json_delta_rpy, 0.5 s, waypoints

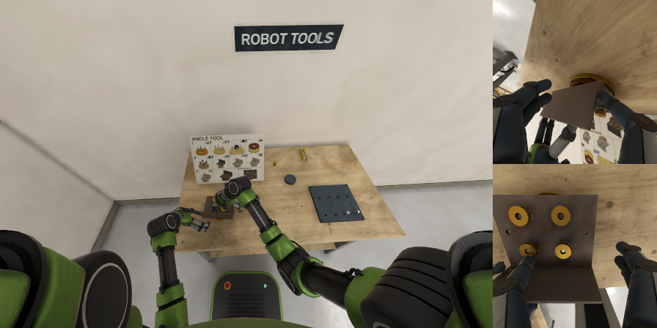R 447 100 85, 0 0 -100, 5 -100 0, 122, tips 0 -71 146, 12 69 147, -12 68 147. L 393 210 87, 17 -61 -77, 76 58 -29, 69, tips 0 44 145, 12 -42 146, -12 -42 146. Base. Head 0 52. Camera 108 1 887, 62 0 -78, 0 -100 0

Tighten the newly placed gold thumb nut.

{"right": {"position": {"x": 8.6, "y": 40.9, "z": 13.8}, "rotation": {"roll": -0.1, "pitch": 0.1, "yaw": 3.8}, "grip": 0.64, "thumb": {"thumb_x": 0.0, "thumb_y": 22.2, "thumb_z": 0.0}, "index": {"index_x": 0.0, "index_y": -20.6, "index_z": -0.2}, "middle": {"middle_x": 0.0, "middle_y": -23.1, "middle_z": -0.2}}, "left": {"position": {"x": 0.2, "y": 0.2, "z": -0.2}, "thumb": {"thumb_x": 0.0, "thumb_y": 0.0, "thumb_z": -0.1}, "index": {"index_x": 0.0, "index_y": -0.4, "index_z": 0.0}, "middle": {"middle_x": 0.0, "middle_y": -0.4, "middle_z": 0.0}}, "base": {"forward": -0.1, "left": -0.1, "turn_left": 0.0}, "head": {"pan": -0.1, "tilt": 0.0}}
